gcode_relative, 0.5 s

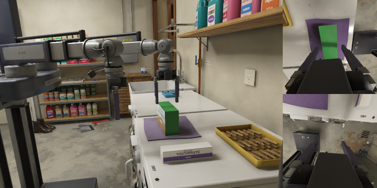R 496 -452 992, 0 0 -100, 0 -100 0, 80. L 718 -330 992, 0 0 -100, -100 -1 0, 80. Camera 514 -1163 1216, 10 97 -22, 99 -12 -5

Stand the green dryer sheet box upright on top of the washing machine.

T1 G91 G1 X0.4 Y0.2 Z-41.6
T2 G91 G1 X0.3 Y-0.1 Z-41.6
